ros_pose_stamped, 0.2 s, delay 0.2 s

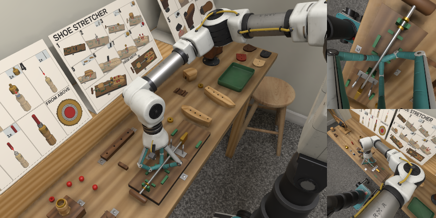R 406 74 4, -16 1 -99, 99 -7 -16, 2, tips 0 -12 167, 4 3 167, -5 3 166. Base. Camera 125 551 835, 36 -62 -69, -87 -50 0
pose: {position: {x: 0.4060, y: 0.0738, z: 0.0042}, orientation: {x: -0.729, y: -0.680, z: 0.056, w: 0.056}}
gripper: {position: 0.0025}
thumb: {thumb_x: 0.0000, thumb_y: -0.0124, thumb_z: 0.1669}
index: {index_x: 0.0041, index_y: 0.0027, index_z: 0.1665}
middle: {middle_x: -0.0048, middle_y: 0.0029, middle_z: 0.1662}
base: {forward: 0.0000, left: 0.0000, turn_left: 0.000}

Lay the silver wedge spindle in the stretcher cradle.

pose: {position: {x: 0.4069, y: 0.0732, z: 0.0036}, orientation: {x: -0.729, y: -0.680, z: 0.056, w: 0.056}}
gripper: {position: 0.0134}
thumb: {thumb_x: 0.0000, thumb_y: -0.0176, thumb_z: 0.1664}
index: {index_x: 0.0137, index_y: 0.0076, index_z: 0.1669}
middle: {middle_x: -0.0137, middle_y: 0.0078, middle_z: 0.1666}
base: {forward: -0.0001, left: 0.0000, turn_left: 0.000}
